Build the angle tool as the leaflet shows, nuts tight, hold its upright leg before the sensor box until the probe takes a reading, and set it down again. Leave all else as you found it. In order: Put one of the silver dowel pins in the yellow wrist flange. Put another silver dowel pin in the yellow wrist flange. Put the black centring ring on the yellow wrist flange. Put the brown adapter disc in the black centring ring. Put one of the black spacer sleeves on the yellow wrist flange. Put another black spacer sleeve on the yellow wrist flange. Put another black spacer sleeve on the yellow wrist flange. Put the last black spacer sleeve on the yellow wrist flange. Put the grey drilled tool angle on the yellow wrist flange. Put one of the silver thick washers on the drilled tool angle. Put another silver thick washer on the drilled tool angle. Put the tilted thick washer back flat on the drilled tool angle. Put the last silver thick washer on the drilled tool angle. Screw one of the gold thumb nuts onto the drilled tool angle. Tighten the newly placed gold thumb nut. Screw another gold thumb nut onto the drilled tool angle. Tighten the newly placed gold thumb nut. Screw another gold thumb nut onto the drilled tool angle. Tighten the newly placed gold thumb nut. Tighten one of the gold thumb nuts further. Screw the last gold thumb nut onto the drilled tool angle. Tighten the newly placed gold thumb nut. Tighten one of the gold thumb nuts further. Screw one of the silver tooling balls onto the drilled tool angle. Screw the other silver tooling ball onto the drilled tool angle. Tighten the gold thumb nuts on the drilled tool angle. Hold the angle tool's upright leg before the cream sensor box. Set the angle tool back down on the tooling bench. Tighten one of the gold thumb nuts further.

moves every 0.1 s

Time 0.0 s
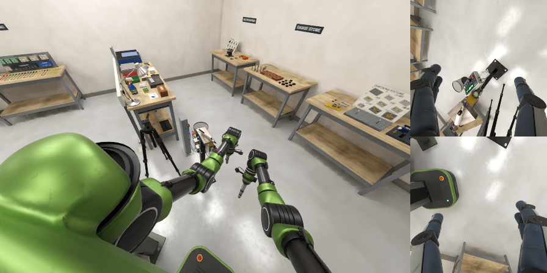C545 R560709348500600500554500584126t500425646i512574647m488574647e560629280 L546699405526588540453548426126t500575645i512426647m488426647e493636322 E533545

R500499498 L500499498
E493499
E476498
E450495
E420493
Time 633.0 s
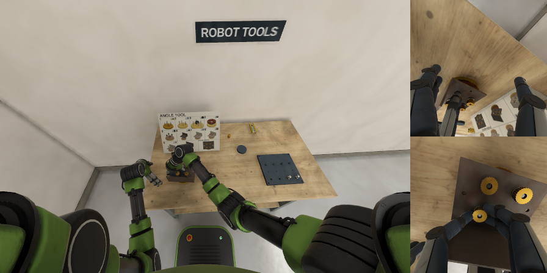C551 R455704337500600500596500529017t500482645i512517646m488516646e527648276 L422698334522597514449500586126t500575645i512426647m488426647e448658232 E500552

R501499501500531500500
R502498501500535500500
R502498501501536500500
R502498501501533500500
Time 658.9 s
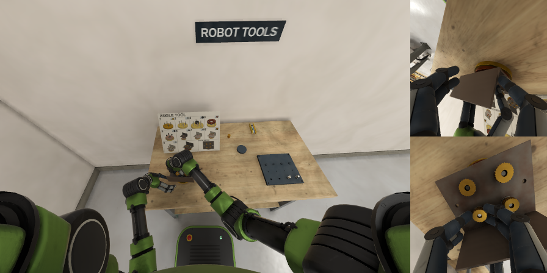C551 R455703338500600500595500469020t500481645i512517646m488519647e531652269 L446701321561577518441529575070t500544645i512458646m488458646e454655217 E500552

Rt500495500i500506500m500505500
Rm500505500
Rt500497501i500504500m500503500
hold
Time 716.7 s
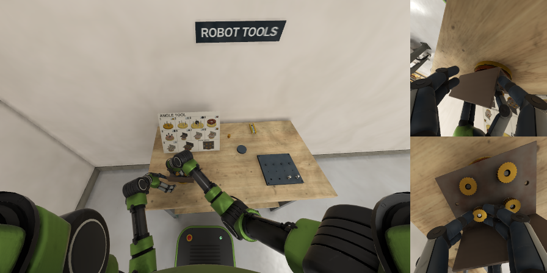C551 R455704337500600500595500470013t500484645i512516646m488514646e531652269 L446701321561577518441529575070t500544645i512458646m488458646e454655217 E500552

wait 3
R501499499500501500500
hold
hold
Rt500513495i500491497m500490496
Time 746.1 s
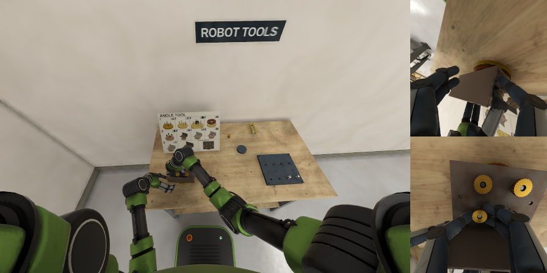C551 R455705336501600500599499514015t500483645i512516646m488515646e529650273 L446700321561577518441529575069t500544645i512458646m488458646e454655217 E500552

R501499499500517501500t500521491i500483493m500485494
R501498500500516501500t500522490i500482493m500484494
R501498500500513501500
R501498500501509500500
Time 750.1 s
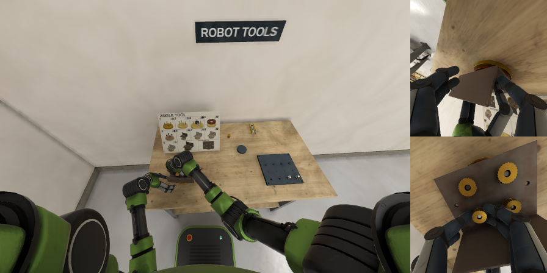C551 R455705336501600500597499475020t500481645i512517646m488518647e531652269 L446700321561577518441529575069t500544645i512458646m488458646e454655217 E500552

R501499498500461501500t500494500i500508500m500505500
R500499499500467501500t500493500m500504500
R500498499500478501500t500496501m500503500
Ri500501500
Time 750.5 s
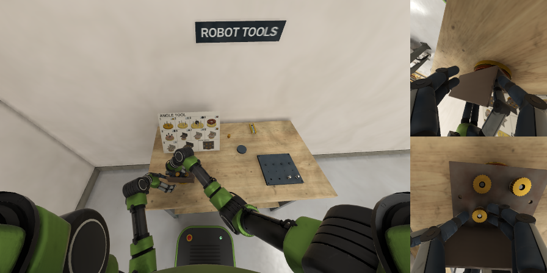C551 R455705336500600500599500517032t500474645i512524646m488523647e529650273 L446701321561577518441529575069t500544645i512458646m488458646e454655217 E500552

Rm500502500
Rm500502500
Rm500503500
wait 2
R501501500
Rm500503501
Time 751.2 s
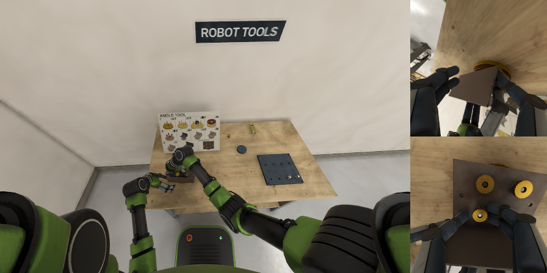C551 R455705336500600500598500521033t500474646i512524646m488524646e528650274 L446701321561577518441529575069t500544645i512458646m488458646e454655217 E500552

hold
Rm500503501
Rm500503501
hold
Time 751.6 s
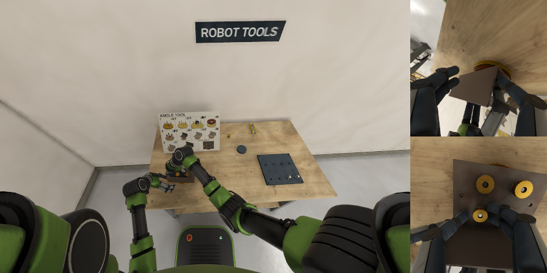C551 R455705336500600500598500521033t500474646i512524646m488524647e528650274 L446701321561577518441529575069t500544645i512458646m488458646e454655218 E500552

hold
hold
Rt500505500i500497500m500497500
Ri500496500m500495500
Rt500505500i500496500m500495500
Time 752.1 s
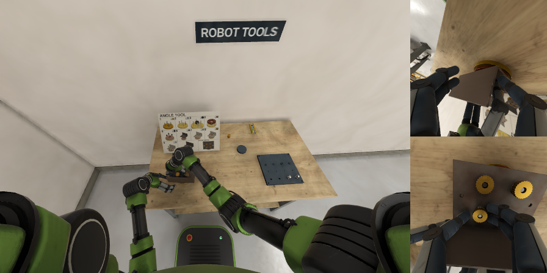C551 R455705336501600500598499521027t500477646i512522646m488522647e528650274 L446701321561577518441529575069t500544645i512458646m488458646e454655218 E500552

Rt500505500i500496500m500495500
Rt500505500i500496500m500495500
Rt500505500i500496500m500495500
Rt500500499i500496501m500499500
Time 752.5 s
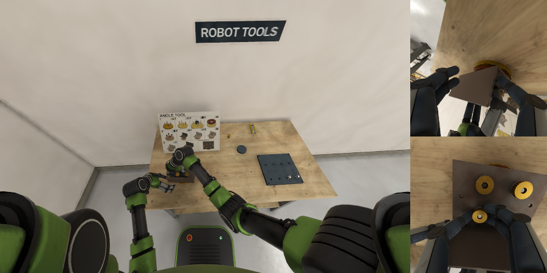C551 R455705336500600500598500521019t500481646i512518647m488518647e528650274 L446700321561577518441529575069t500544645i512458646m488458647e454655217 E500552

Rt500507498i500496499m500494498
Rt500520491i500487495m500484494
Rt500531483i500478489m500475488
R501499499500501500500t500534480i500475488m500473487
R501499499500505500500i500475488m500473487
R502499500500509500500t500528483
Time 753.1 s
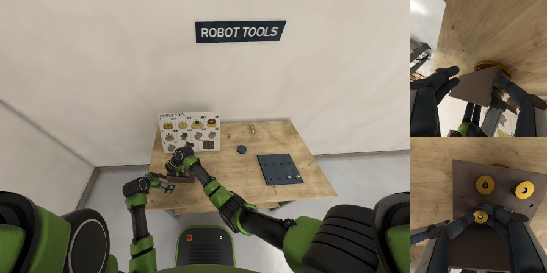C551 R455705336501600500598499520009t500488643i512513645m488514646e529650274 L446701321561577518441529575069t500544645i512458646m488458646e454655217 E500552

R502499500500512501500
R502498499500514501500t500529483
R502499499500516501500
R503500499501516500500t500527484
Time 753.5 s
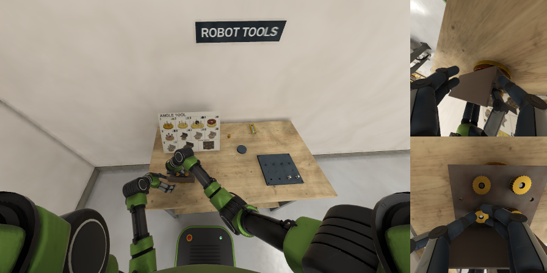C551 R455705336500600500600500508006t500489642i512511645m488513646e529651272 L447701321561577518441529575069t500544645i512458646m488458646e454655217 E500552

R502500499501516500500
R502500499500516500500i500482491m500474487
R502501499500516500500
R502500499500515501500
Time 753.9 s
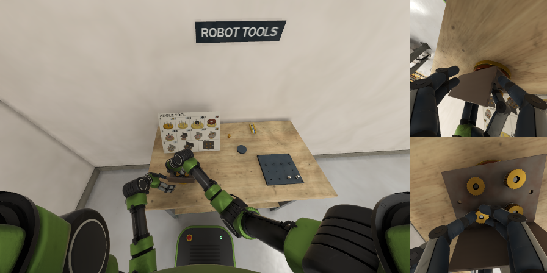C551 R455705337501600500599499489005t500490642i512509644m488514646e530651270 L446701321561577518441529575069t500544645i512458646m488458646e454655217 E500552

R502500498500511501500
hold
hold
hold
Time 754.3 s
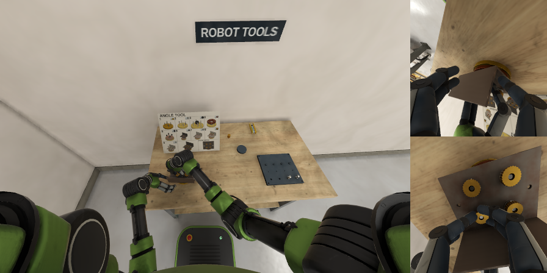C551 R455705337500600499598500480004t500490642i512506643m488516646e531652269 L446701321561577518441529575069t500544645i512458646m488458647e454655217 E500552

R501501497501501500500
hold
hold
hold
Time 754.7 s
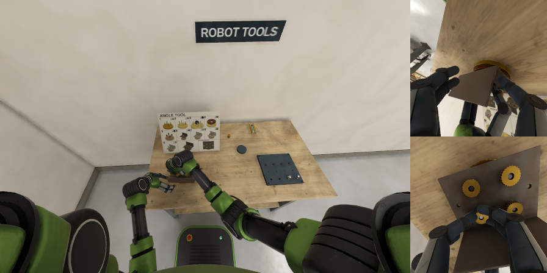C551 R455705337500600500598500479004t500490642i512506643m488516646e530652269 L446701321561577518441529575069t500544645i512458646m488458646e454655217 E500552

R502501497500500500500t500514493i500493497m500485495
R503501497500499500500t500501500i500499500m500499500
R503501496500492500500t500499500i500502500m500501500
R502501496500485500500t500498500i500503500m500503500
R502501496500478500500t500497500i500505500m500504501
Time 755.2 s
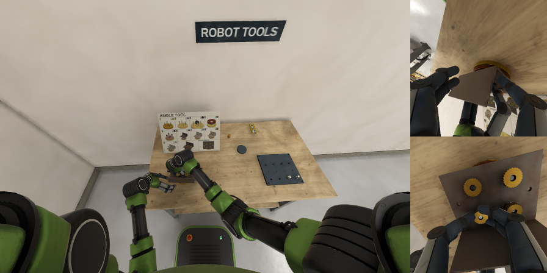C551 R455705337500600500599500488008t500486643i512508643m488516645e531652270 L446701321561577518441529575069t500544645i512458646m488458646e454655217 E500552

R502501496500477500500t500492500i500513501m500510501
R502500497500482500500t500489502i500517503m500512502
Rt500489502i500517503m500515502
R500499498500495501500t500495502m500504501
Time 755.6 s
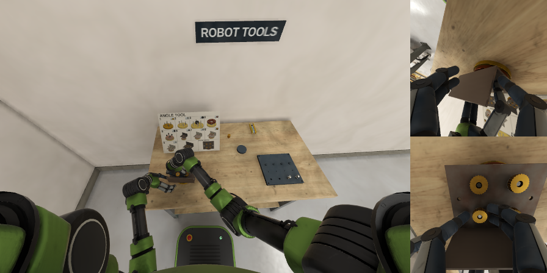C551 R455705336500600500600500506033t500475645i512525646m488526647e530651272 L446700321561577518441529575069t500544645i512458646m488458646e454655217 E500552

Ri500503501m500500499
R501500499i500498500m500499500
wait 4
R501501499
hold
hold
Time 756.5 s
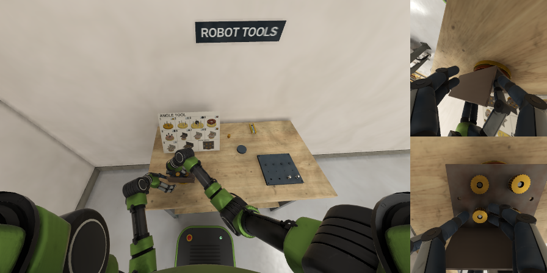C551 R455705336500600500600500507032t500475645i512525646m488524646e530651272 L446701321561577518441529575069t500544645i512458646m488458646e454655218 E500552

hold
Rt500505500i500495500m500495500
R501500499500500500500
Rt500505500
Rt500499500i500495500m500495500
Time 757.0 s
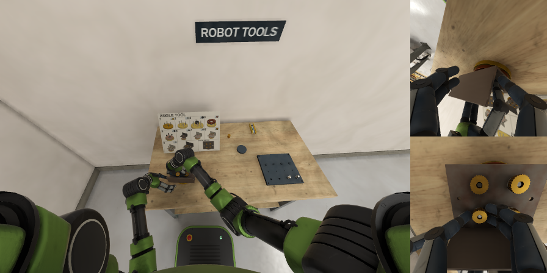C551 R455705336500600500600500507023t500480645i512520646m488520646e530651272 L446701321561577518441529575069t500544645i512458646m488458646e454655217 E500552

R500500499500502500500m500495500
R500500499500505500500t500498500i500496500m500495500
R500500500500509500500i500495500m500501500
R500500500500511500500t500501500i500499500m500499500
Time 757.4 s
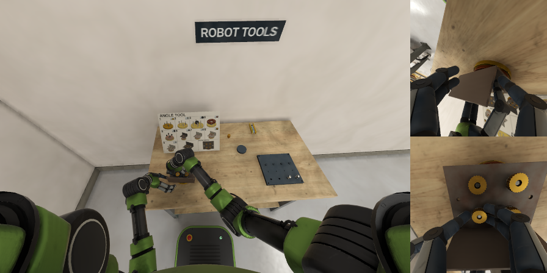C551 R455705336500600500600500501022t500478645i512517647m488518647e530651272 L446700321561578518441529575069t500544645i512458646m488458646e454655217 E500552

R500500500501512500500t500514495i500491496m500489496
R500500499501512500500t500526488i500481492m500479491
R499499499501510500500t500531482i500475488m500473487
Rt500529484
